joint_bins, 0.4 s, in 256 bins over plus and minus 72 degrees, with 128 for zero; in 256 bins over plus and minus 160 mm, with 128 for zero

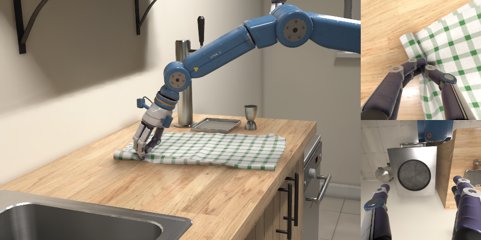R joints 164 1 83 -1 -80 -90, 533 -234 1226, 0 0 -100, 0 100 0, 126, tips 0 -75 146, 12 74 147, -12 74 147. L joints 113 32 47 -6 -36 46, 726 547 934, 43 11 -89, -22 -95 -22, 0, tips 0 5 146, 12 1 145, -12 -5 147. Torso joints 729. Camera 76 1709 1340, 40 -88 -23, -91 -41 -4

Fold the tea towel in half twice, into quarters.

128 128 128 128 128 128 255 128 128 128 128 128 128 128 128 128 131 128 127 123 124 139 0 128 128 128 128 127 129 128 128 128 128
